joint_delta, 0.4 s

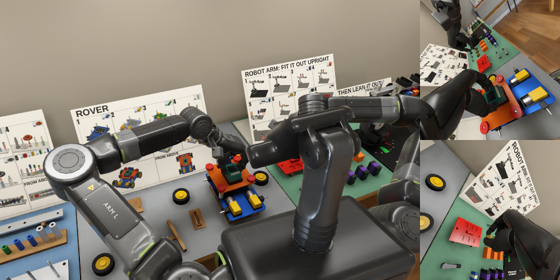R joints 130 53 -102 126 72 -99 73, 453 -254 148, -6 -30 -95, 98 -18 0, 0, tips 15 36 125, 16 57 125, 6 44 74, -9 40 67, -21 39 60. L joints 119 34 -97 110 114 -51 -13, 418 -5 122, 0 -2 -100, -9 100 -2, 29, tips 15 -25 124, 23 -69 125, 7 -69 125, -10 -43 56, -22 -42 51. Torso joints 181. Base. Camera -156 249 758, 73 -23 -64, -30 -95 0

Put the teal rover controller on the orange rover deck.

R500500500500500500500501t500500500i500500500m500500500r500500500l500500500 L497498499498497502500485t501487497i499507498m500507498r500501500l500500500 B500500500
